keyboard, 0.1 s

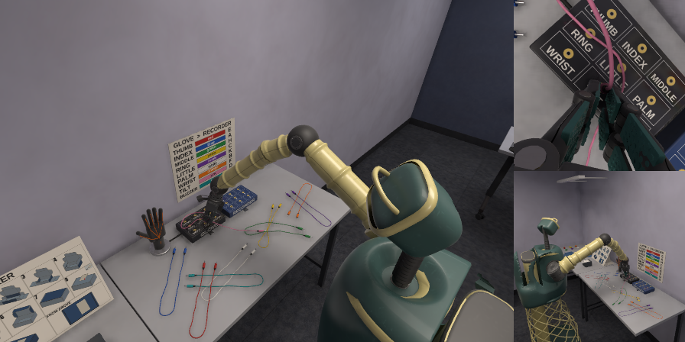R -215 1068 1095, -29 96 6, 22 0 98, 11. Base. Camera 1152, 2 58 82, 100 -3 0

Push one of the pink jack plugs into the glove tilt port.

> f2 x10
